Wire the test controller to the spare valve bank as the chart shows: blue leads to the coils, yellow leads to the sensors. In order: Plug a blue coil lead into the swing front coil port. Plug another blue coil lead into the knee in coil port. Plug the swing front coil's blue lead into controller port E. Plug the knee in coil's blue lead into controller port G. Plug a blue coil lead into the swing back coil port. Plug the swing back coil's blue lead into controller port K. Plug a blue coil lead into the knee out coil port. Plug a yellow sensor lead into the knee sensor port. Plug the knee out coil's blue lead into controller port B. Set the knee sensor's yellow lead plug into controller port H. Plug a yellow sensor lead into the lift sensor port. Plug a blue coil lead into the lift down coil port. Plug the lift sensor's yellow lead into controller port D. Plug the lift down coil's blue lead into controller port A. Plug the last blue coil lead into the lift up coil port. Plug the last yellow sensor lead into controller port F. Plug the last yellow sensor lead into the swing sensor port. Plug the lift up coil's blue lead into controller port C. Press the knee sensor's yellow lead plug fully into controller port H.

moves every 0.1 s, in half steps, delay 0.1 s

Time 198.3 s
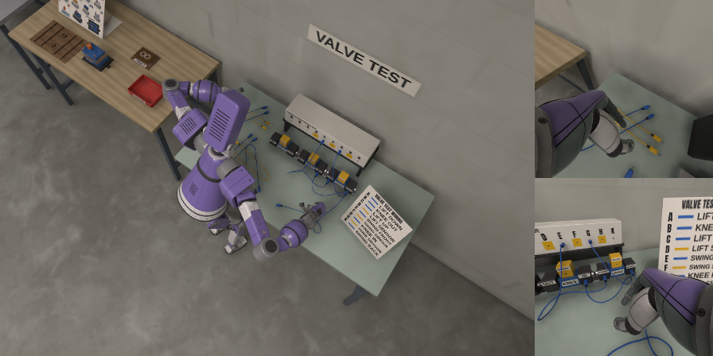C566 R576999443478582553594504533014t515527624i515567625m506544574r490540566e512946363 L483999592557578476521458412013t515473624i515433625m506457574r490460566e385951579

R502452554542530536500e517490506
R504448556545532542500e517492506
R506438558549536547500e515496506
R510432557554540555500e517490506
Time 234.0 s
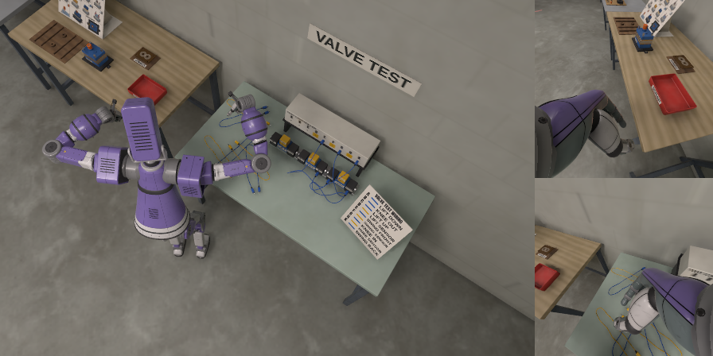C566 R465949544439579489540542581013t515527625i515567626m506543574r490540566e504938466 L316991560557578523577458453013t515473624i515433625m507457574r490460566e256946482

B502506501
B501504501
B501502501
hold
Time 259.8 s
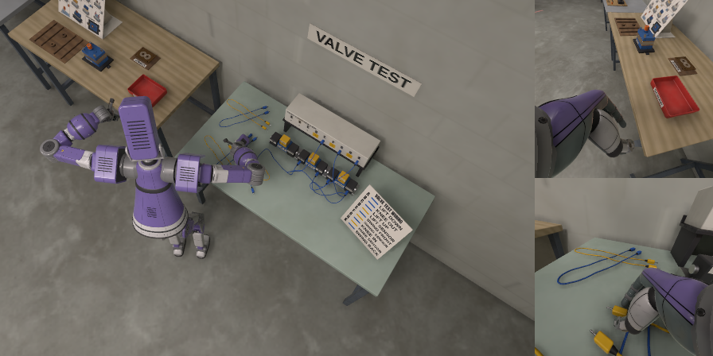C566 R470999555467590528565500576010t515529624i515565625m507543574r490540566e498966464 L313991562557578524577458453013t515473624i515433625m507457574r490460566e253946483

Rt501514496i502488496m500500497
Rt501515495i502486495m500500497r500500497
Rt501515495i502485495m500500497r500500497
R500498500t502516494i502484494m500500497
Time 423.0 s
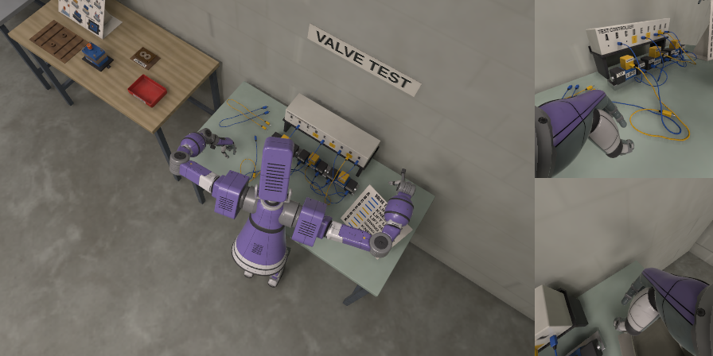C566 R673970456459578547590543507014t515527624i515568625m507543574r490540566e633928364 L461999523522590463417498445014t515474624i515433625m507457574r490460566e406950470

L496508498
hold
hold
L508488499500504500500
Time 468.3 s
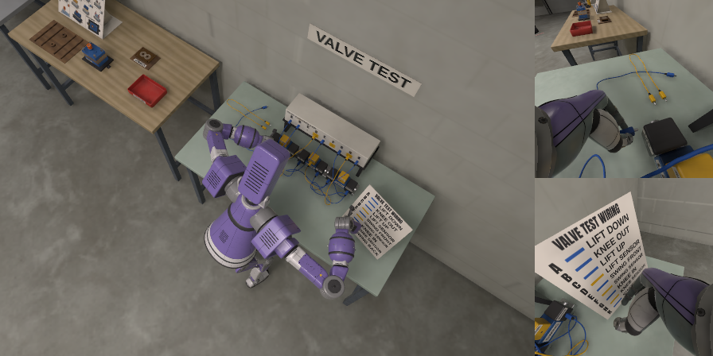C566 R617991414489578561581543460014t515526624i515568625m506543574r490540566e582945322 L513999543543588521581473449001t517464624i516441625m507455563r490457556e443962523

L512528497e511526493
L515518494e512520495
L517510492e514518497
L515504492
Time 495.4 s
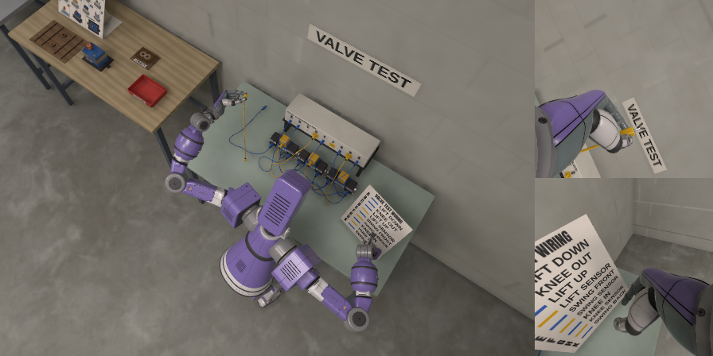C566 R638991383488578561582543462014t515526624i515568625m506543574r490540566e605945290 L485876517599486505503488401002t516465624i516441624m507455563r490457555e410926436

hold
hold
hold
hold
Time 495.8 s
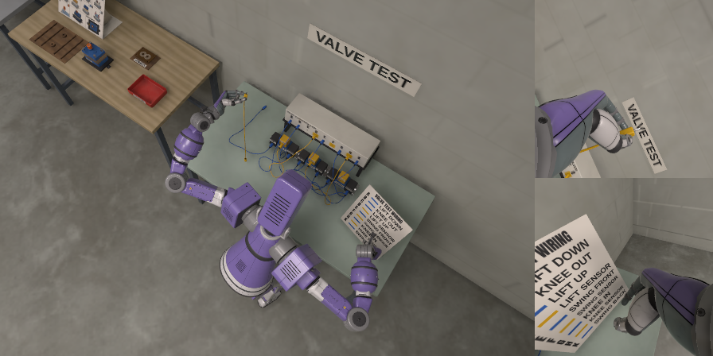C566 R638991383488578561582543462014t515526624i515568625m506543574r490540566e605945290 L485876517599486505503488401002t516465624i516441624m507455563r490457555e410926436

hold
hold
L509502491500506500500
L522504480502512500500
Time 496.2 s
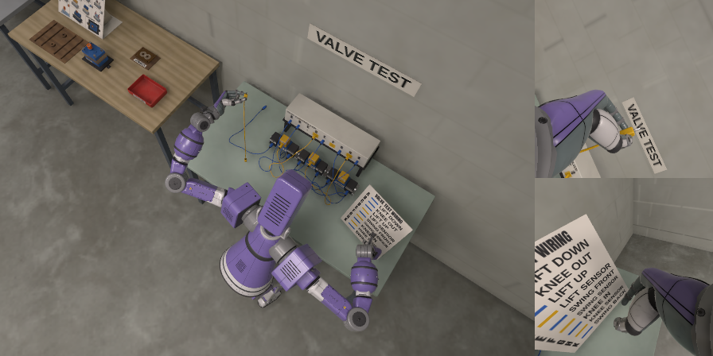C566 R638991383488578561582543462014t515526624i515568625m506543574r490540566e605945290 L485876517599486504503488401002t516465624i516441624m507455563r490457555e410926436

L542508459504522498500
L556510440504530496500
L573510428502538496500e508542539
L582512423498542498500t501489497i501509498e515538551
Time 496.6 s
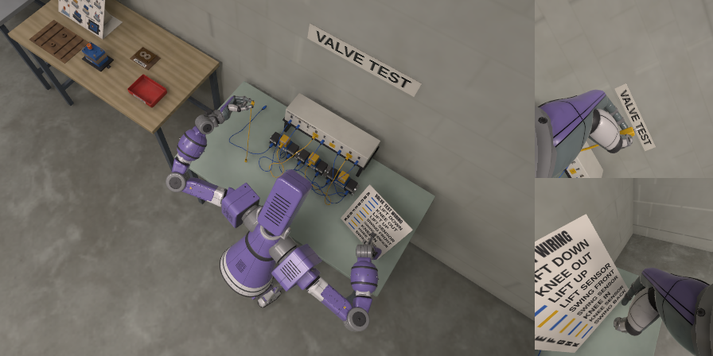C566 R638991383488578561582543462014t515526624i515568625m506543574r490540566e605945290 L495878506598483487485490402002t516465624i516441624m507455563r490457555e411931439

L585516425492544499500t501486496i502511497e520526552
L581522427488542501500t501485495i502514495e522524552
L581530433481540506500t502483494i503518493e524516552
L584544439475538511500t502486495i503516494
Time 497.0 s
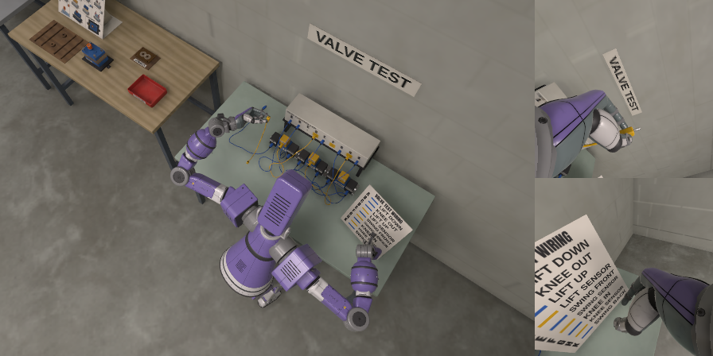C566 R638991383488578561582543462014t515526624i515568625m506543574r490540566e605945290 L512881489589481459456484411001t515464624i516440625m507455563r490457555e414937449

L578562454468536517500t501489496i502513495
L563574467466532524500t501490497i502511496
L556586480465530530500t501491497i501510497
L553592488466526536500
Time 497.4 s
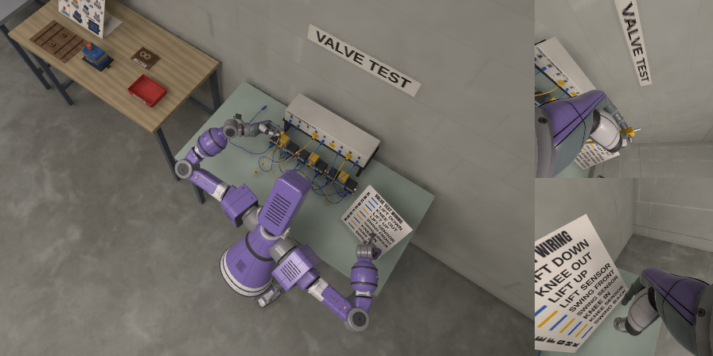C566 R638991383488578561582543462014t515526624i515568625m506543574r490540566e605945290 L527895480580481443441459431002t515465624i516441625m507455563r490457555e419937458

L549594489466522540500t502488496i502512496
L543596487470518543500t502485495i503515494
L541594490477514545500t502483494i503517493
L542592494483510544500t502481493i503519492
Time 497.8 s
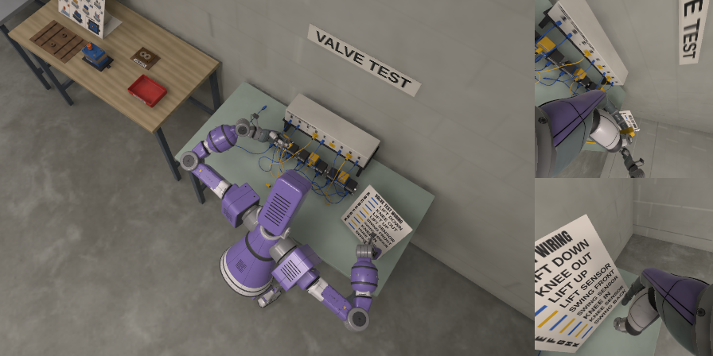C566 R638991383488578561582543462014t515526624i515568625m506543574r490540566e605945290 L537915477575488434448429454001t515464624i516441625m507455563r490457555e424934465

L545598491488506543500t503478491i504521491
L545600487498500538500t503477491i504522491
L546602483510494535500i501522490
L548600483519488532500t507479492i493522490
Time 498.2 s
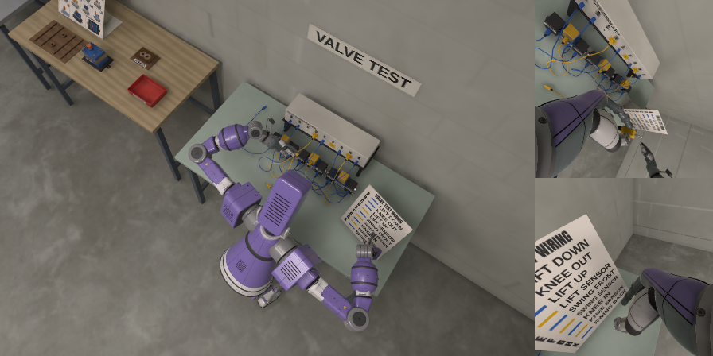C566 R638991383488578561582543462014t515526624i515568625m506543574r490540566e605945290 L546936475574506433470414460000t511461623i526443625m507455563r490457555e433935474

L549594485526484535500t511480492i497523489
L545586487526480537500t513479491i502522490
L547580485527476543500e600530556
L546572483523472548500
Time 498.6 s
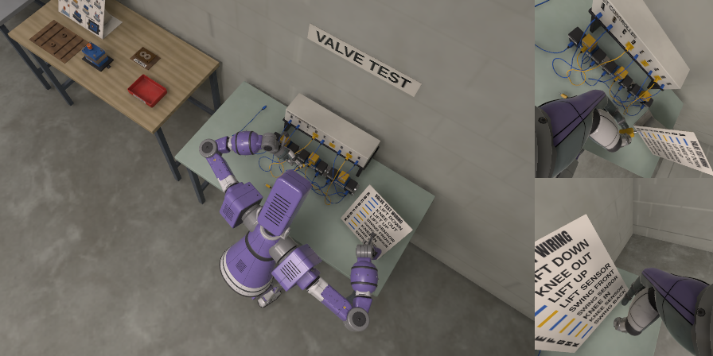C566 R638991383488578561582543462014t515526624i515568625m506543574r490540566e605945290 L556957472575536445498417444001t515464624i516441625m507455563r490457555e444940483

L547566485517470550500t503477490
L547572489512470553500
L554574512510472539500
L563572540511476525500t498478491
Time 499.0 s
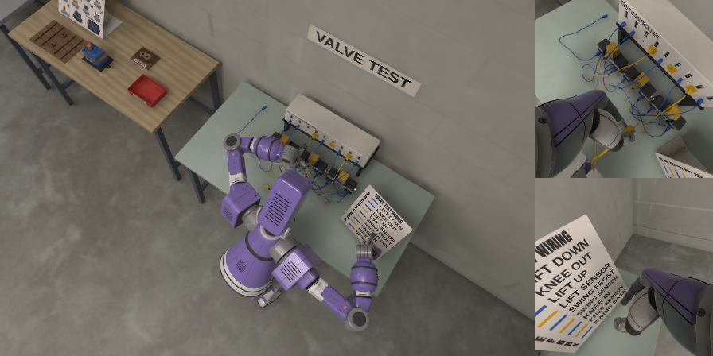C566 R638991383488578561582543462014t515526624i515568625m506543574r490540566e605945290 L566973471566566465537430439000t521464624i516441625m507455563r490457555e472945493

L564568570514478519500
L562560590516476518500e572510496
L561554598516476518500
L562552596514476517500
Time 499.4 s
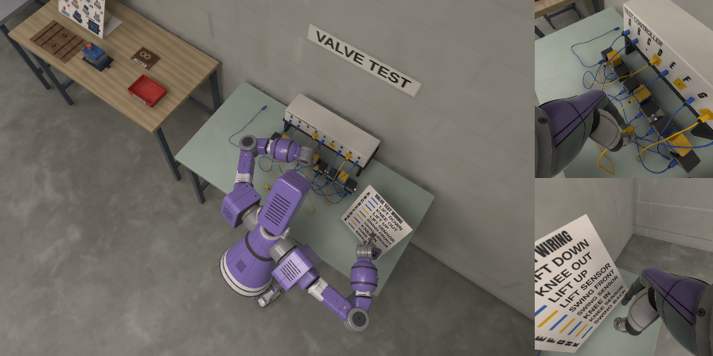C566 R638991383488578561582543462014t515526624i515568625m506543574r490540566e605945290 L578987487560578482556442441001t519464624i516441625m507455563r490457555e491949494

L562554592512476517500
L560556588512478517500
L555554585509482513500
L550548575507486509500t498478491i504523490
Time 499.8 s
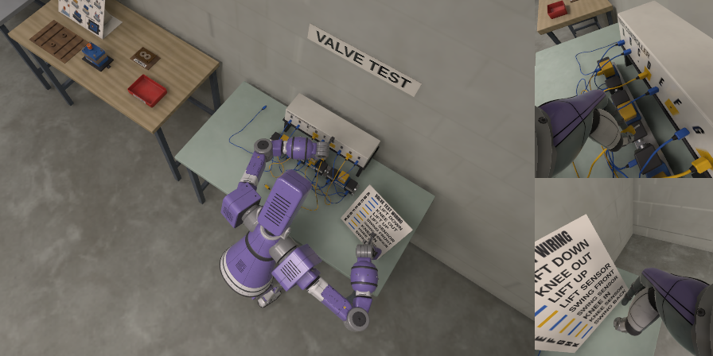C566 R638991383488578561582543462014t515526624i515568625m506543574r490540566e605945290 L591999506552586497572455447001t519464624i516441625m507455563r490457555e508952490

L536536557505492506500
L524522540
L515508529
L510500523t505478491i501523489
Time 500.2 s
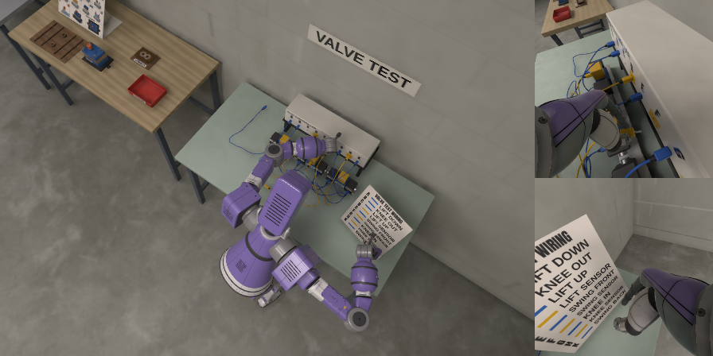C566 R638991383488578561582543462014t515526624i515568625m506543574r490540566e605945290 L598999517548588502576459450000t513463623i520441625m507455563r490457555e521953484

L508498519t507486495i499517493
L508500515t507492498i499510496
L507500509
L505500506
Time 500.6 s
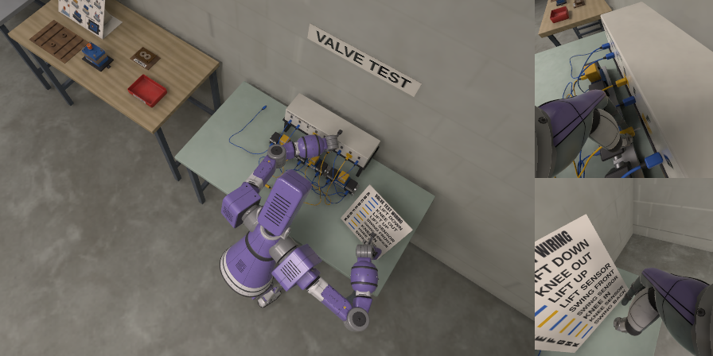C566 R638991383488578561582543462014t515526624i515568625m506543574r490540566e605945290 L600999521549587502576459449002t516465624i516441625m507455563r490457555e524953483

L502500504t501489496i502509497
hold
L500500500
hold
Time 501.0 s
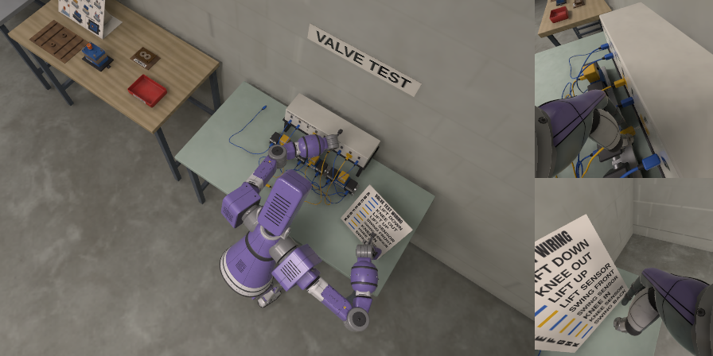C566 R638991383488578561582543462014t515526624i515568625m506543574r490540566e605945290 L600999521549587502576459449002t517465624i517441625m507455563r490457555e526952482

hold
hold
hold
L500500502494504505500
L501502506489508509500t500490497
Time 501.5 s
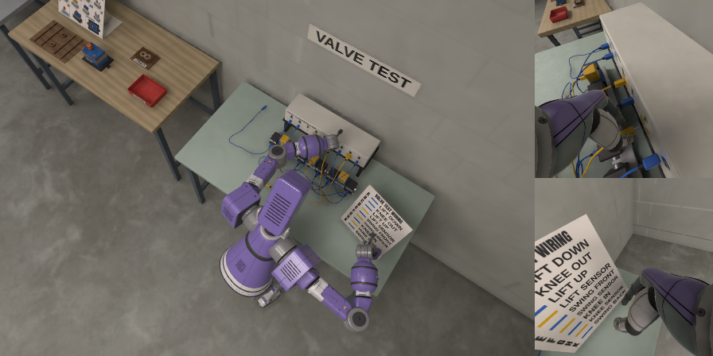C566 R638991383488578561582543462014t515526624i515568625m506543574r490540566e605945290 L600999521548587502576459449002t517465624i517441625m507455563r490457555e525952482

L501500508489508509500
L503502506
L503500506498502502500
L505500508
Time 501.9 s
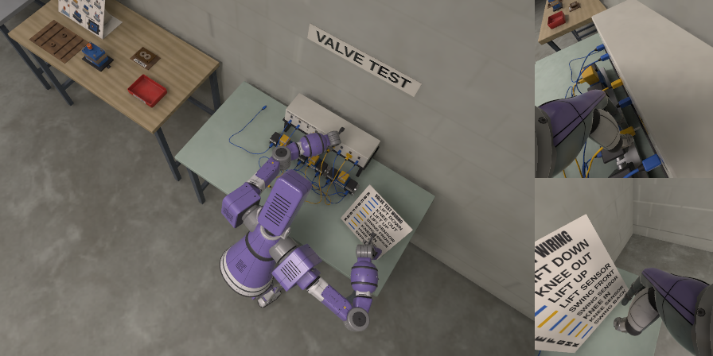C566 R638991383488578561582543462014t515526624i515568625m506543574r490540566e605945290 L600999522544590494576459448002t516465624i517441625m507455563r490457555e530951479

L505498510
L507500507
L507500507
L507500505
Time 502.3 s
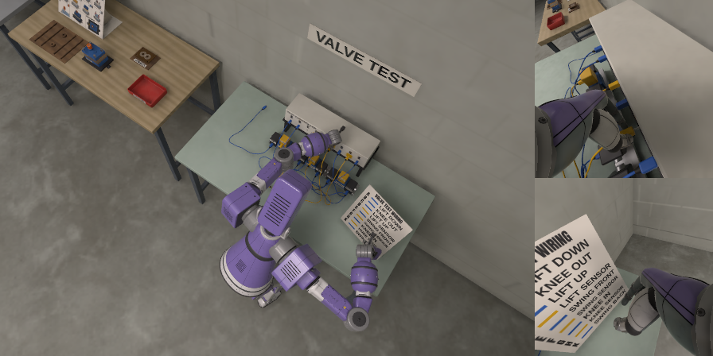C566 R638991383488578561582543462014t515526624i515568625m506543574r490540566e605945290 L601999524543590493576460448002t516465624i517441625m507455563r490457555e533950477

Lt502488497i501512496
Lt502491498i501509497
hold
hold
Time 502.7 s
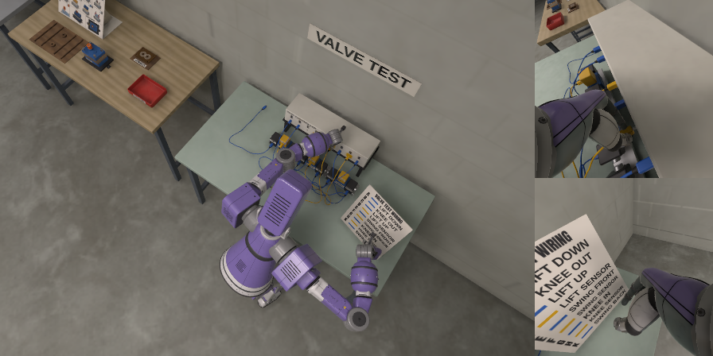C566 R638991383488578561582543462014t515526624i515568625m506543574r490540566e605945290 L602999524544590494575460448000t515463624i516442625m507455563r490457555e535949475

Li501508497
hold
hold
hold
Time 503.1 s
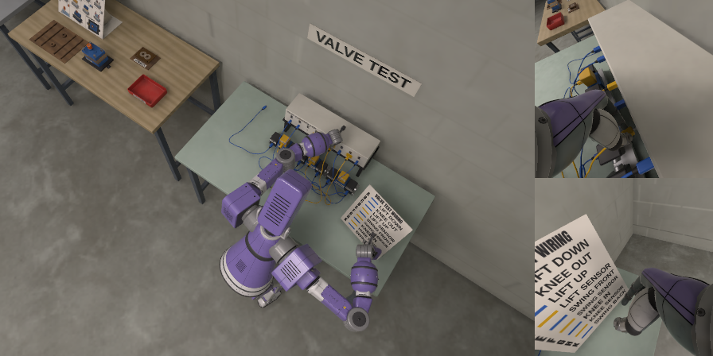C566 R638991383488578561582543462014t515526624i515568625m506543574r490540566e605945290 L602999524544590494576460448000t516463624i516443624m507455563r490457555e535949475

hold
hold
hold
hold
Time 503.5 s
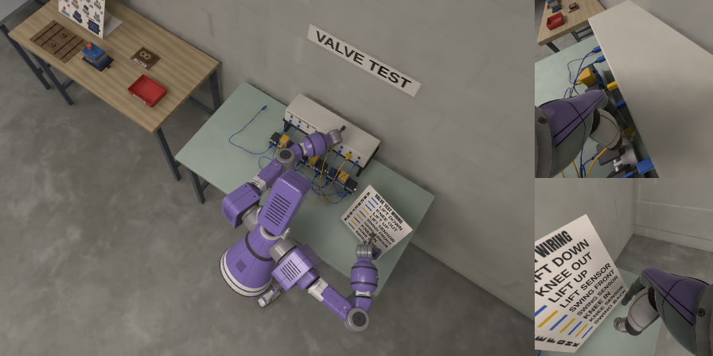C566 R638991383488578561582543462014t515526624i515568625m506543574r490540566e605945290 L602999524544590494576460448000t516463624i516442624m507455563r490457555e535949475

hold
hold
L502498504
L505496506t500489496i502511496
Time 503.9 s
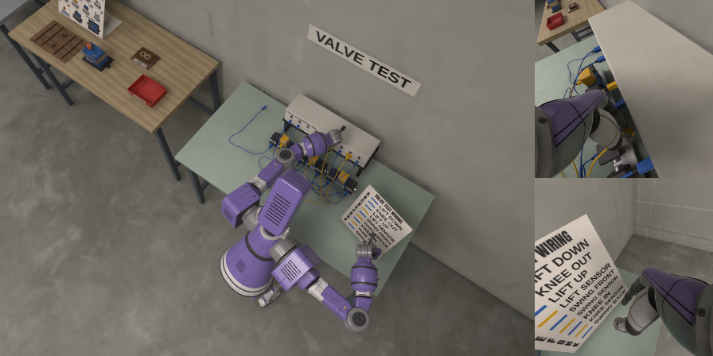C566 R638991383488578561582543462014t515526624i515568625m506543574r490540566e605945290 L602999525544590494576460448000t517463624i516442624m507455563r490457555e535949475

L506496503500500498500i502512496
L506500503500498498500t501486495i502515495
L505502506t501484494i503518493
L507500505500498500500t502481492i504521491
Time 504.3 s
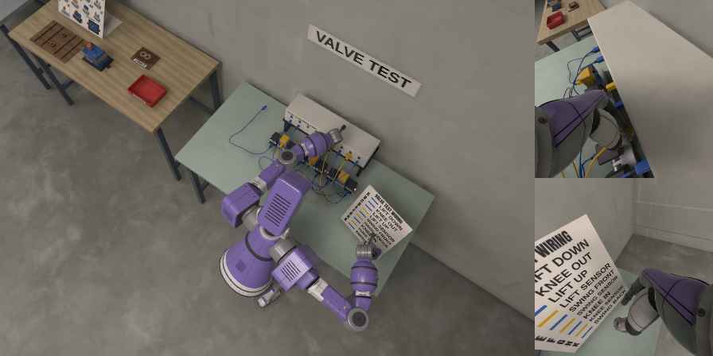C566 R638991383488578561582543462014t515526624i515568625m506543574r490540566e605945290 L602999525544590494576459449000t515462624i516441625m507455563r490457555e538949473

L509500505t504479491i505524489e538486462
Lt504476489i505527487e542484455
L506498503t505475489i506529486
hold
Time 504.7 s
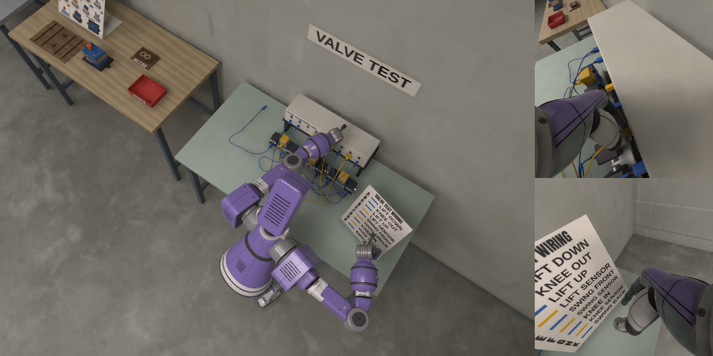C566 R638991383488578561582543462014t515526624i515568625m506543574r490540566e605945290 L603999526544590494576459450000t514462623i516441625m507455563r490457555e544946467

Li505528487
L504500502
hold
hold
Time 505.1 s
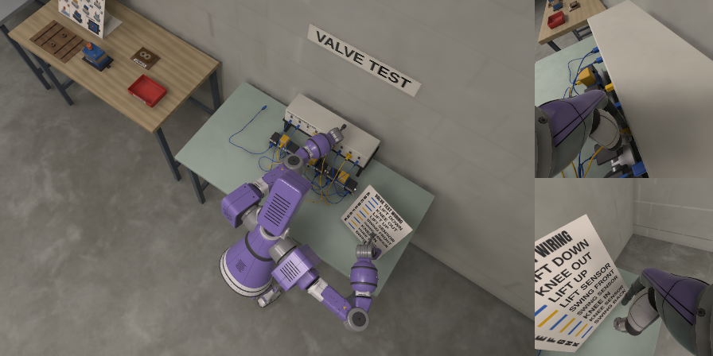C566 R638991383488578561582543462014t515526624i515568625m506543574r490540566e605945290 L603999526544590494576459450000t514462624i516440625m507455563r490457555e545946466

hold
L504500504
hold
hold
